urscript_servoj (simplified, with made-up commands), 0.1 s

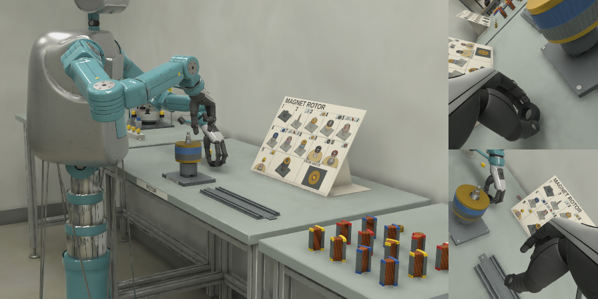R joints 48 66 -38 125 81 -69 0, 411 -230 213, 0 0 -100, 64 77 0, 29, tips 15 16 124, 15 77 126, 7 43 74. L joints 42 39 -58 106 50 -57 2, 447 110 34, 0 1 -100, -62 79 0, 31, tips 15 -23 124, 21 -69 125, 4 -70 125. Torso joints 370. Base. Camera 430 -2204 551, 2 98 -20, 100 -2 1
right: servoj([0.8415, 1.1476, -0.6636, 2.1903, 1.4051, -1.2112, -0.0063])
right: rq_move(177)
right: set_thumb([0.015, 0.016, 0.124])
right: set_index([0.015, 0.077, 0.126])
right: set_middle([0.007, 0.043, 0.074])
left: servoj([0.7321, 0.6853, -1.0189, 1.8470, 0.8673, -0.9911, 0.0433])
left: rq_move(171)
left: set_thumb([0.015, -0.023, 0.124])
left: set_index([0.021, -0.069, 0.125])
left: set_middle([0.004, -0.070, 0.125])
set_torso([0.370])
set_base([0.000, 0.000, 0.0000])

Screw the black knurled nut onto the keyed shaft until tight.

right: set_thumb([0.015, 0.016, 0.125])
right: set_middle([0.006, 0.044, 0.073])
left: servoj([0.7753, 0.6626, -0.9970, 1.9691, 0.8284, -1.1290, 0.1796])
left: rq_move(211)
left: set_thumb([0.016, -0.035, 0.122])
left: set_index([0.021, -0.061, 0.124])
left: set_middle([0.004, -0.066, 0.124])
set_base([0.000, 0.000, 0.0001])
